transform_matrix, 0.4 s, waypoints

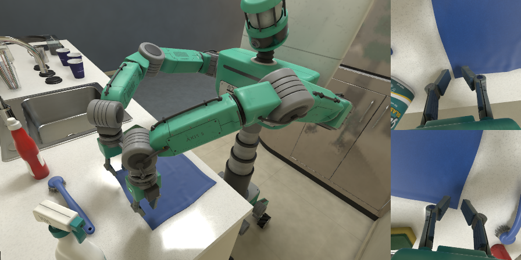R 646 -85 963, 0 0 -100, 100 0 0, 24. L 649 97 964, 0 0 -100, -100 1 0, 24. Base. Camera 794 414 1485, -56 -58 -59, -75 66 6
right matrix: 0.004 1.000 0.002 0.646 1.000 -0.004 0.001 -0.085 0.001 0.002 -1.000 0.963; gripper: 0.024
left matrix: -0.005 -1.000 0.000 0.649 -1.000 0.005 -0.002 0.097 0.002 0.000 -1.000 0.964; gripper: 0.024
base: 0.000 0.000 0.000

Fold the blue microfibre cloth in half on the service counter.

right matrix: 0.010 1.000 0.002 0.647 1.000 -0.010 0.000 -0.086 0.000 0.002 -1.000 0.925
left matrix: 0.007 -1.000 -0.003 0.651 -1.000 -0.007 0.002 0.098 -0.002 0.003 -1.000 0.926
